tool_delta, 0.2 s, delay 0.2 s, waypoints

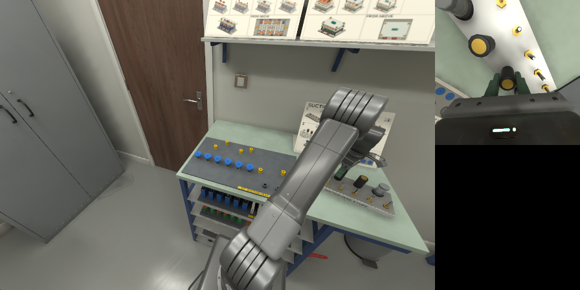R 591 585 511, 0 100 0, -87 0 -49, 33. Base. Camera 1533, 0 63 78, 100 0 0

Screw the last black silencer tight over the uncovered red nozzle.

R499500500500500501513 B500500500
